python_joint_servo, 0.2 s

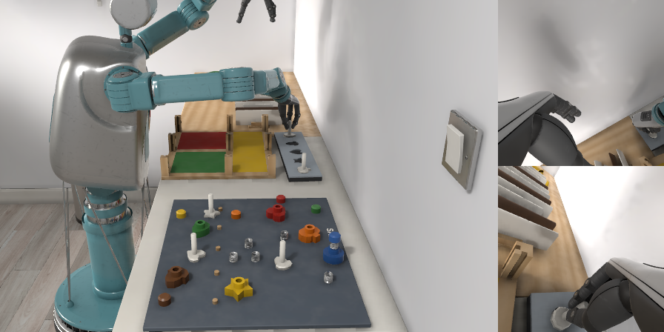R joints 110 20 -105 80 75 -42 35, 657 -20 60, 6 4 -100, 81 58 7, 1, tips 15 36 124, 21 50 125, 4 54 126. L joints 128 12 -56 73 66 -115 51, 561 81 413, 0 0 -100, -100 0 0, 96, tips 15 12 123, 21 -106 124, 4 -106 125. Torso joints 181. Base. Camera 103 -1614 652, 23 88 -41, 97 -25 0
right.servo_j([1.925, 0.351, -1.833, 1.396, 1.306, -0.729, 0.613])
right.gripper.move(0.001)
right.move_thumb(0.015, 0.036, 0.124)
right.move_index(0.021, 0.050, 0.125)
right.move_middle(0.004, 0.054, 0.126)
left.servo_j([2.240, 0.211, -0.972, 1.266, 1.159, -2.004, 0.895])
left.gripper.move(0.096)
left.move_thumb(0.015, 0.012, 0.123)
left.move_index(0.021, -0.106, 0.124)
left.move_middle(0.004, -0.106, 0.125)
torso.move(0.181)
base.move(0.000, 0.000, 0.000)

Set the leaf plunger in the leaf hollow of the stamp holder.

right.servo_j([1.920, 0.350, -1.834, 1.390, 1.305, -0.726, 0.610])
right.gripper.move(0.000)
right.move_thumb(0.016, 0.047, 0.121)
right.move_index(0.020, 0.044, 0.123)
right.move_middle(0.004, 0.047, 0.122)
